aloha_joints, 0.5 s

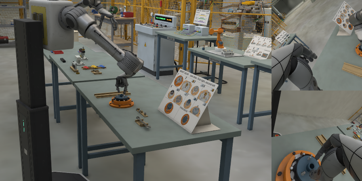R joints 25 51 -52 115 80 -61 -53, 438 -163 92, -1 3 -100, -22 97 3, 18, tips 15 27 134, 16 75 135, 7 46 79, -11 44 71. L joints 49 64 -26 128 82 -79 17, 568 211 467, 0 0 -100, -64 77 0, 104, tips 9 10 133, 25 -112 135, 6 -113 135, -11 -113 131. Torso joints 938. Base. Camera -840 -1970 743, 59 76 -28, 79 -61 2
[0.852, 1.121, -0.451, 2.240, 1.435, -1.381, 0.293, 1.00, 0.009, 0.010, 0.133, 0.025, -0.112, 0.135, 0.006, -0.113, 0.135, -0.011, -0.113, 0.131, 0.441, 0.888, -0.912, 2.015, 1.396, -1.059, -0.919, 0.17, 0.015, 0.027, 0.134, 0.016, 0.075, 0.135, 0.007, 0.046, 0.079, -0.011, 0.044, 0.071, 0.938, 0.000, 0.000, 0.000]

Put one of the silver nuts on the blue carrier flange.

[0.853, 1.121, -0.451, 2.241, 1.434, -1.382, 0.294, 1.00, 0.009, 0.010, 0.133, 0.025, -0.112, 0.135, 0.006, -0.113, 0.135, -0.011, -0.113, 0.131, 0.448, 0.917, -0.900, 2.022, 1.443, -1.078, -0.958, 0.13, 0.015, 0.030, 0.134, 0.016, 0.072, 0.135, 0.007, 0.047, 0.080, -0.011, 0.044, 0.071, 0.938, 0.000, 0.000, 0.000]
